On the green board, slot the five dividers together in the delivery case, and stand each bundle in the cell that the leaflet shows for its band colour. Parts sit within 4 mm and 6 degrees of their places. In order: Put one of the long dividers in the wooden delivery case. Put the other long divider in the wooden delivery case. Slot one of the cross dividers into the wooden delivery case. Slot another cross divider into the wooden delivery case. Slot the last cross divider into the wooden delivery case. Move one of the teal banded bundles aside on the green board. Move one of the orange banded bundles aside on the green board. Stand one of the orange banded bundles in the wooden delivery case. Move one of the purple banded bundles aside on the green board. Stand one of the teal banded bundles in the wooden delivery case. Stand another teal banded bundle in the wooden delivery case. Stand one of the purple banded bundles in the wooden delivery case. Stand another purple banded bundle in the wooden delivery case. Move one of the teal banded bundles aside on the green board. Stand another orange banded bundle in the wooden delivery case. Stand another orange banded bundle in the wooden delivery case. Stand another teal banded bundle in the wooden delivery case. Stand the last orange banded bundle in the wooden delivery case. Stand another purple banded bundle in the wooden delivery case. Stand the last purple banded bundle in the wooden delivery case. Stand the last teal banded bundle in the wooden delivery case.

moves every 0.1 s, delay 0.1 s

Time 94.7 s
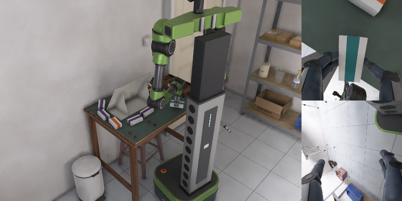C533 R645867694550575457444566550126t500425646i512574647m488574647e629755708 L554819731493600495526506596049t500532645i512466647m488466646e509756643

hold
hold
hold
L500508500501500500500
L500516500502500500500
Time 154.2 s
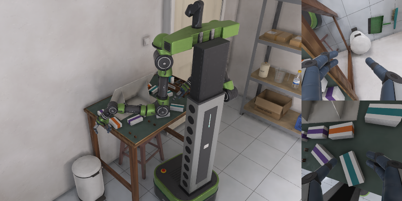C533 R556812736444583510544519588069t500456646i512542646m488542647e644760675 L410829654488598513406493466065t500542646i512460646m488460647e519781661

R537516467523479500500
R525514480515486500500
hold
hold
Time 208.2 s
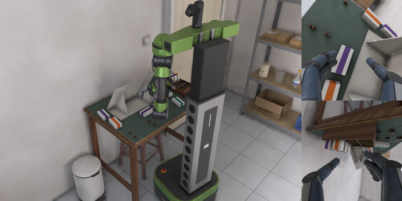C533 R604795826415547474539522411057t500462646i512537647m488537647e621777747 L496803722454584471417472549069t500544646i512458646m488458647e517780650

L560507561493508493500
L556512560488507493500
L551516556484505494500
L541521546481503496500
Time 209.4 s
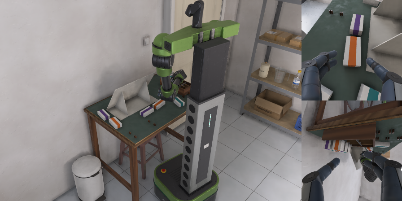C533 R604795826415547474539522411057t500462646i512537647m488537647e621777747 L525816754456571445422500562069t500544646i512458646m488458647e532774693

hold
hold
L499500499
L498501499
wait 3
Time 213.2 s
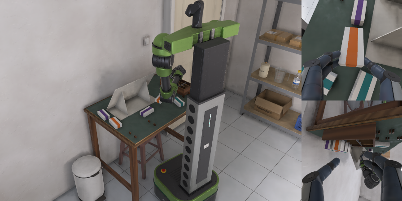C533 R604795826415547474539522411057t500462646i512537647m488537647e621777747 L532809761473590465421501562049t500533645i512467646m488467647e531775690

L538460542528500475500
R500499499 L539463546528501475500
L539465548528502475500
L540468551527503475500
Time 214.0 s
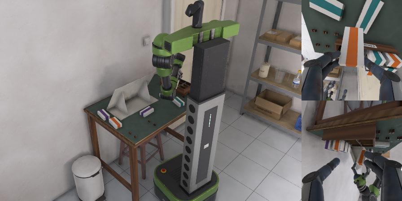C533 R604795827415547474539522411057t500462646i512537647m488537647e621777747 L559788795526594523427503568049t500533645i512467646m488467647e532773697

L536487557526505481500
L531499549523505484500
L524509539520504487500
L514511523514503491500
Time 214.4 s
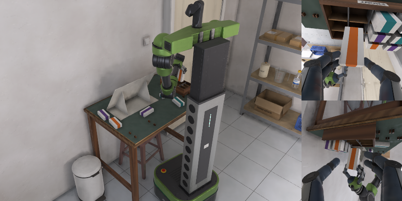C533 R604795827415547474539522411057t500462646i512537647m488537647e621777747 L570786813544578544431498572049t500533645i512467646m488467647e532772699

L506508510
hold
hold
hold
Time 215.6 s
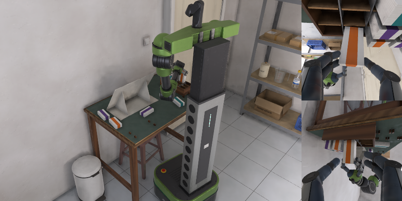C533 R604795826415547474539522411057t500462646i512537647m488537647e621777747 L572794816547570553431492572049t500533645i512467646m488467647e531774693

L499528499
L499525499
L499520499t500473492i500524493m500524493
L499516498
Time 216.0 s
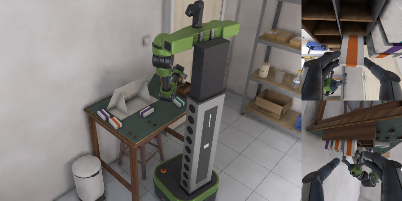C533 R604795827415547474539522411057t500462646i512537647m488537647e621777747 L572803816547570553431492572049t500533645i512467646m488467647e530775692

L499514498t500479495i500518496m500518496
L500510498t500493499i500506499m500506499
Lt500501500i500499500m500499500
L501502497t500502500i500497500m500497500
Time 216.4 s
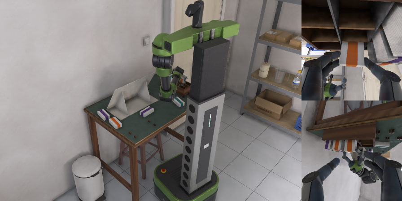C533 R604795826415547474539522411057t500462646i512537647m488537647e621777747 L572806816547570554431491572051t500534645i512466646m488466647e530775692

Lt500502500i500497500m500497500
hold
hold
hold
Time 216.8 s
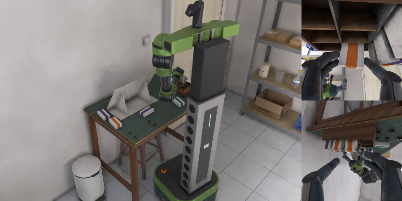C533 R604795827415547474539522411057t500462646i512537647m488537647e621777747 L572807816547570554431491572055t500536645i512464646m488464646e530775692

hold
hold
L500498498
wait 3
L499492499
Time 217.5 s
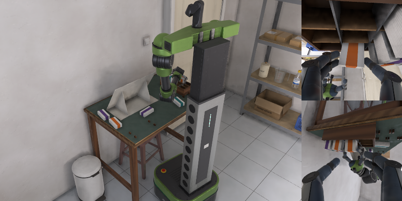C533 R604795827415547474539522411057t500462646i512537647m488537647e621777747 L572807816547570553431492572055t500536645i512464646m488464646e530775691

L498485499
L498479499
L497476499t500504500i500496500m500496500
L496472498t500507500i500494500m500494500
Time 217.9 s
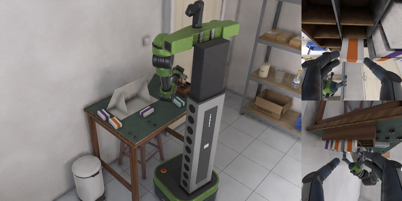C533 R604795826415547474539522411057t500462646i512537647m488537647e621777747 L572802816547570553431492572057t500537645i512463646m488463646e530775692

L493468496499500501500m500494500
L485466492493501506500
L476467487487503512500
L465479482479504520500
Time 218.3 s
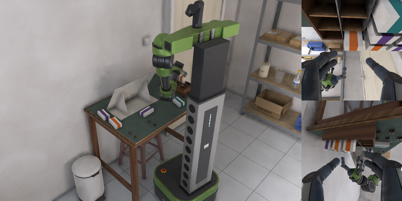C533 R604795826415547474539522411057t500462646i512537647m488537647e621777747 L568792814544576549432492573068t500543645i512458646m488458646e530774694

L458494478473506526500
L456510476469506530500
L457521475468505532500
L460530473468505533500
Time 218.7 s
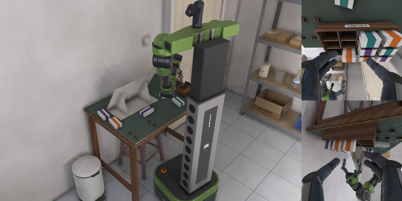C533 R604795827415547474539522411057t500462646i512537647m488537647e621777747 L554793806519596520438496579068t500543645i512458646m488458646e532770703

L465536471469504534500
L474539467470505535500
L484540465473505536500
L496539466478506532500
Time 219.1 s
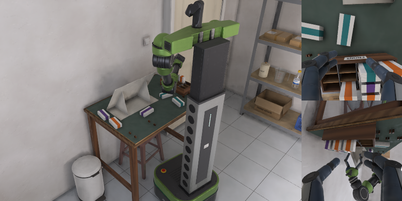C533 R604795827415547474539522411057t500462646i512537647m488537647e621777747 L543806796481597486443501582068t500543645i512458646m488458646e536766708

L506536471484506527500
L508525480491505517500
hold
hold
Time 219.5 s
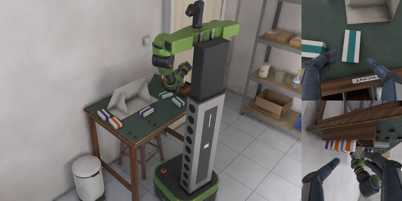C533 R604795826415547474539522411057t500462646i512537647m488537647e621777747 L544815788458587475448500585068t500543645i512458646m488458646e541765708

L500501498
hold
L500500499500500500500
hold
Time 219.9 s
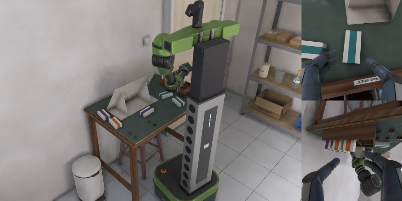C533 R604795826415547474539522411057t500462646i512537647m488537647e621777747 L544815788457587474448500586068t500543645i512458646m488458646e541765708

hold
L498508498
L497517498
L496525497499500500500
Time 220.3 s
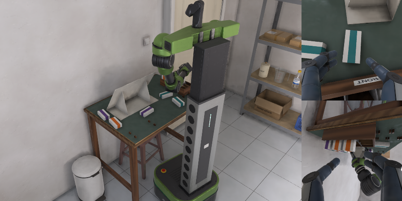C533 R604795826415547474539522411057t500462646i512537647m488537647e621777747 L544818788457587474448500586068t500543645i512458646m488458646e541765708

L497527498
L499524498
L500519499t500495500i500504500m500504500
L500512499i500505500m500505500
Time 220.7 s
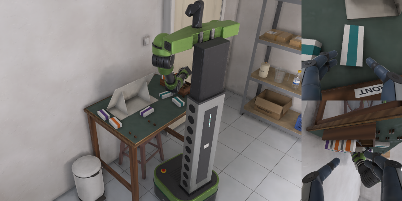C533 R604795827415547474539522411057t500462646i512537647m488537647e621777747 L543826788457586473448501586067t500542645i512458646m488458646e541764709

Lt500495500m500505500
Lt500495500i500505500m500505500
Lt500495500i500505500m500505500
Lt500495500i500505500m500505500
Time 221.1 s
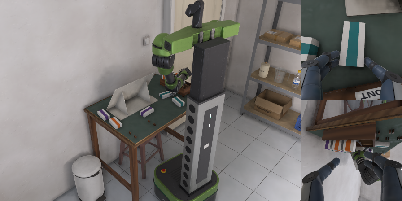C533 R604795826415547474539522411057t500462646i512537647m488537647e621777747 L543828788457586474448500586055t500536645i512464646m488464647e542764710

Lt500495500i500505500m500505500
Lt500499500i500501500m500501500
Lt500490498i500508499m500508499
Lt500479495i500516497m500516497
Lt500471490i500522494m500522494
Lt500473491m500522494
Lt500472491i500524494m500524494
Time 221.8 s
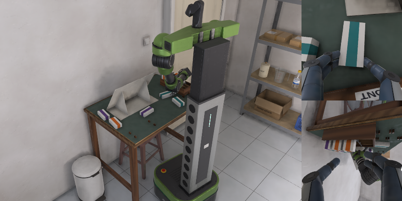C533 R604795826415547474539522411057t500462646i512537647m488537647e621777747 L543828788457586474448501586049t500532644i512466646m488466647e542764710

Lt500473491
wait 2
L500497498
L500489498
L500479498500500499500
L501469498499498494500
L504463497497495488500
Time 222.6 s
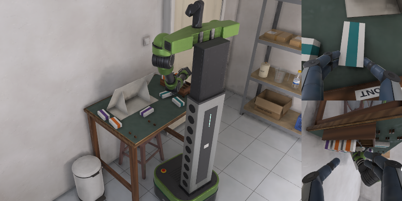C533 R604795827415547474539522411057t500462646i512537647m488537647e621777747 L543824788458587474448501586049t500532644i512466646m488466647e541765708

L510458494496493478500
L517455491497492470500
L524453489502494464500
L530454487508496461500
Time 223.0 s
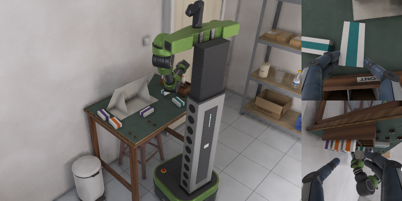C533 R604795827415547474539522411057t500462646i512537647m488537647e621777747 L548811786483593469444517581049t500532644i512466646m488466647e537766708

L535455487515498462500
L539457489522497464500
L542460493527495467500
L544463498531493469500
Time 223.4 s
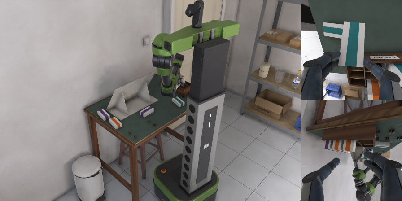C533 R604795826415547474539522411057t500462646i512537647m488537647e621777747 L560797783523596486451524584049t500532644i512466646m488466647e531772698

L544467506534490471500
L542471515535488472500
L538478528534485474500
L533487539533484476500
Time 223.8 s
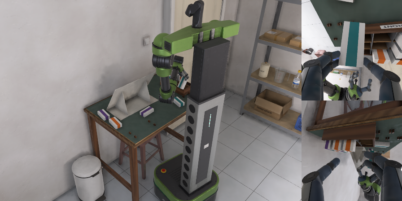C533 R604795826415547474539522411057t500462646i512537647m488537647e621777747 L575786787552582525446508584049t500532644i512466646m488466647e529777684

L525503542528485480500
L516516539522487485500
L508517526514492490500
L503512513
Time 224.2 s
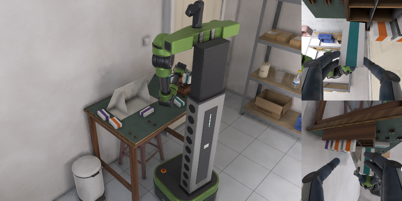C533 R604795827415547474539522411057t500462646i512537647m488537647e621777747 L583787802560558555434497575049t500532644i512466646m488466647e528778681

hold
hold
hold
hold
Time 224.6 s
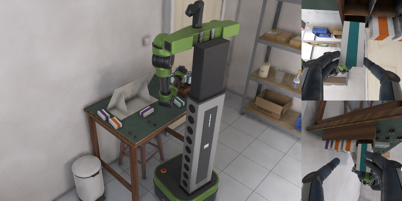C533 R604795826415547474539522411057t500462646i512537647m488537647e621777747 L584789804561553559432496573049t500532644i512466646m488466647e528778680

hold
L499503498503500500500
L499507497505500499500
L499512497505500499500
L500514497
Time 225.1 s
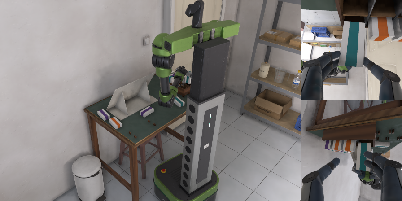C533 R604795827415547474539522411057t500462646i512537647m488537647e621777747 L583790804561551561432494573049t500532644i512466646m488466647e527779678

L500518498
L500523498
L500526499
L499527499
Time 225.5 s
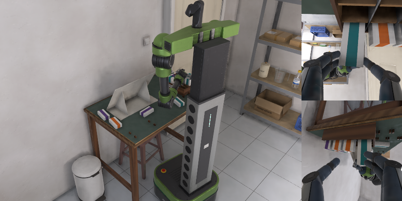C533 R604795826415547474539522411057t500462646i512537647m488537647e621777747 L584797803561550561432493573049t500532644i512466646m488466647e527779677

L499523498
L499519498
L500515498
L500513499t500480495i500518496m500518496
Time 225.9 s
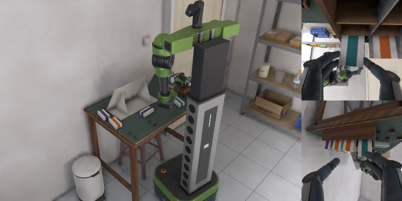C533 R604795827415547474539522411057t500462646i512537647m488537647e621777747 L583804803561550562432493573049t500532644i512466646m488466647e527779677

L501508499t500493499i500506499m500506499
L501504498t500501500i500499500m500499500
Lt500502500i500498500m500498500
Lt500502500i500497500m500497500
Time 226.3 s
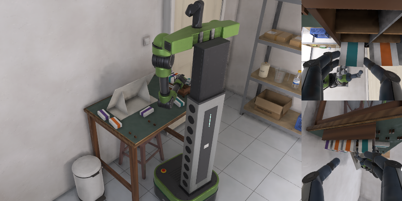C533 R604795826415547474539522411057t500462646i512537647m488537647e621777747 L584807803561550562432493573052t500534645i512465646m488465647e527779677

Li500498500m500498500
hold
L500499498i500501500
Li500501500
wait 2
L499493499
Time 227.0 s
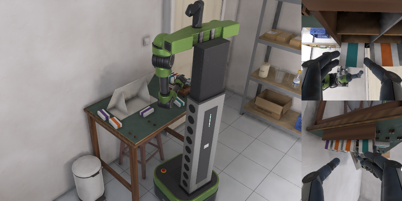C533 R604795827415547474539522411057t500462646i512537647m488537647e621777747 L584807803561550562432493573055t500536645i512464646m488463647e527779677

L498487499
L497482499
L497480498500501500500
L496476498
